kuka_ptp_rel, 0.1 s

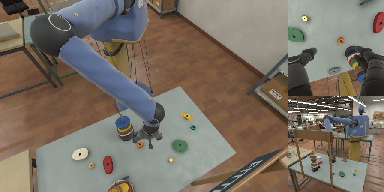R joints -3 104 -37 99 -54 13 -101, 406 -820 206, -9 7 -99, -95 -32 6, 117, tips 0 -70 177, 15 70 178, -15 69 178. Torso joints 894. Base. Camera 476 -1096 1076, -16 55 -82, 96 27 -1

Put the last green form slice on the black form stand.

PTP_REL {A1 -0.72, A2 -2.32, A3 3.35, A4 -0.86, A5 -2.67, A6 -2.49, A7 0.64}
GRIP(117.6)
